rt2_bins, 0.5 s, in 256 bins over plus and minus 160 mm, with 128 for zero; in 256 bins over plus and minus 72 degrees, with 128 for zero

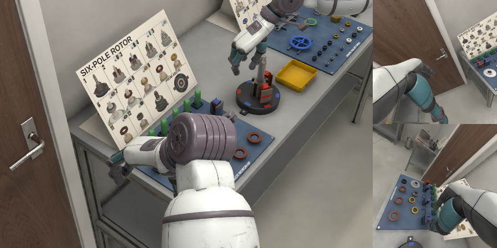R 693 -300 230, 9 -3 -100, 52 85 2, 20, tips 21 30 153, 23 86 155, 8 54 93. L 586 357 436, 0 0 -100, -100 0 0, 119, tips 21 14 152, 30 -130 154, 6 -130 154. Camera 219 851 1242, 36 -60 -72, -86 -51 0

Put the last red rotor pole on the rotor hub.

0 163 226 112 127 128 140 211 128 128 128 128 128 128 128 128 128 128 128 128 128 128 128 0 128 128 128 128 128 128 128 128 128
